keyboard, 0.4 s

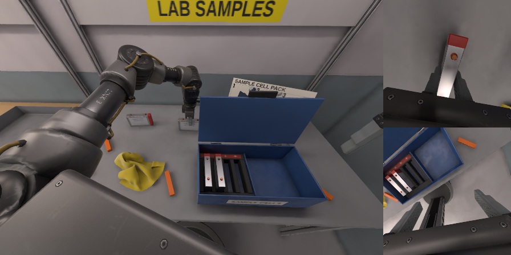R 366 209 120, 0 100 0, 93 0 -37, 110. L -7 540 554, 0 100 0, -7 0 -100, 27. Base. Head 22 47. Camera 1416, 0 73 68, 100 0 0

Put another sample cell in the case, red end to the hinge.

L> a1 r26 x15
